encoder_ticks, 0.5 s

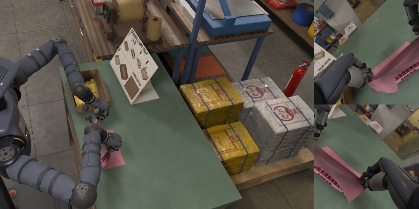R joints 97 49 -97 124 61 -73 73, 489 -131 983, -5 1 -100, 99 16 -5, 0, tips 16 40 125, 25 51 126, 4 49 125, -10 43 56, -22 42 51. L joints 102 36 -103 121 62 -74 85, 486 70 982, -6 -1 -100, -99 12 5, 0, tips 15 -38 125, 26 -48 125, 8 -50 126, -10 -43 56, -22 -42 51. Torso joints 677. Base. Camera 245 -1033 2270, 31 62 -72, 93 -34 11
3154,2600,943,3463,2741,1220,2879,0,16,40,125,25,51,126,4,49,125,-10,43,56,-22,42,51,3213,2456,880,3430,2748,1209,3019,0,15,-38,125,26,-48,125,8,-50,126,-10,-43,56,-22,-42,51,677,0,0,2048

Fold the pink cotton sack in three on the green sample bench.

3121,2582,935,3409,2686,1258,2865,1,17,66,114,20,38,120,5,38,119,-10,42,56,-21,42,51,3181,2449,866,3379,2692,1243,3002,0,18,-64,114,20,-37,120,5,-39,119,-10,-42,56,-22,-42,51,677,0,0,2048
